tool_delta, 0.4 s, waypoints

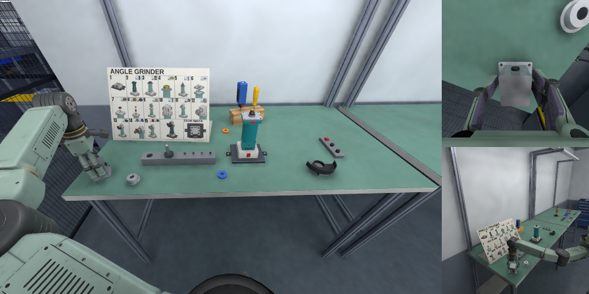R -465 439 427, 0 100 0, 47 0 -88, 64. Base. Head 9 39. Camera 482, 0 63 78, 100 0 0

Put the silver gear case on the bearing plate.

R500499502500500500460 B500500500
